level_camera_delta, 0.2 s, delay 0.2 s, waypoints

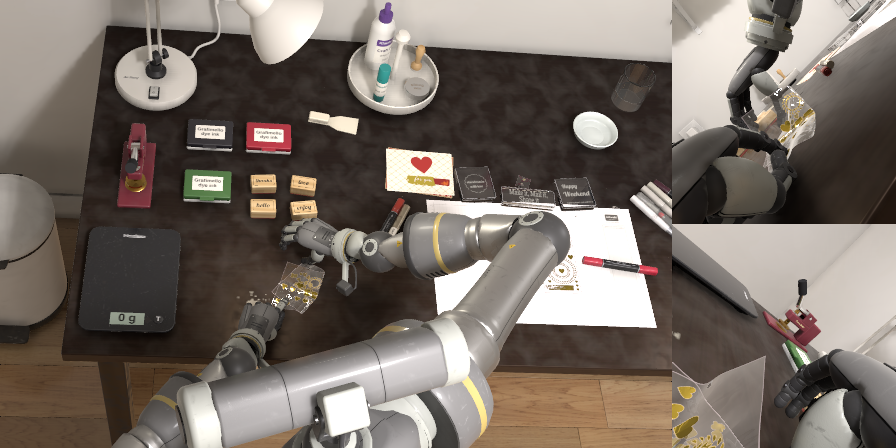R 119 1579 1006, -31 93 20, -82 -37 44, 34, tips 12 16 104, 18 63 105, 3 64 105, -10 64 102, -23 66 92. L 78 1612 865, 14 90 40, -28 43 -86, 0, tips 27 -64 81, 24 -90 103, 5 -33 54, -8 -32 50, -18 -32 46. Camera 2360, 10 82 56, 99 -12 0

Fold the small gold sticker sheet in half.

R488502494500500500506t501494500i500500500m500501500r500500500l500500499 L501501500499500501500t500499499i500497499m499500500r500500500l500501501
